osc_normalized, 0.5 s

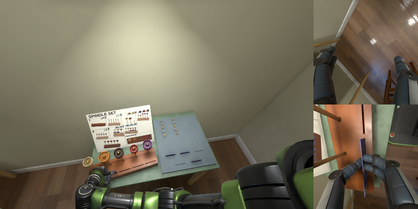R 320 250 890, 22 -12 -97, -96 -17 -20, 0, tips 0 -12 146, 12 2 142, -12 2 142. L 112 749 826, 30 29 -91, -71 -57 -42, 126, tips 0 75 145, 12 -74 147, -12 -74 147. Base. Head -9 49. Camera 109 -8 1717, 65 -10 -75, -15 -99 0

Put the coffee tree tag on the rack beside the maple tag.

[0.002, 0.002, 0.001, 0.014, -0.003, 0.000, 1.00, 0.000, -0.035, 0.016, 0.000, 0.000, 0.000, 0.000, 0.016, 0.001, 0.000, 0.000, 0.000, 0.000, 0.000, 0.000, -1.00, 0.000, 0.000, 0.000, 0.000, 0.000, 0.000, 0.000, 0.000, 0.000, 0.000, 0.000, 0.000, 0.000, 0.000]
